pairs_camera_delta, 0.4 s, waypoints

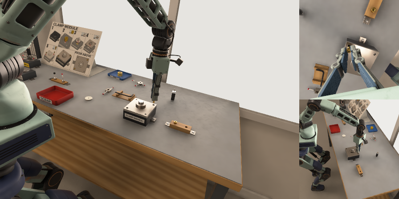R 22 -18 777, -11 86 49, 17 50 -85, 11. Base. Camera 468, 11 -86 -49

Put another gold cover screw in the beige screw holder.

position x=+41 y=+10 z=-29 rotation rx=-0.4 ry=+4.2 rz=+2.6 grip=-11 | base forward=+0 left=+0 turn_left=+0.0
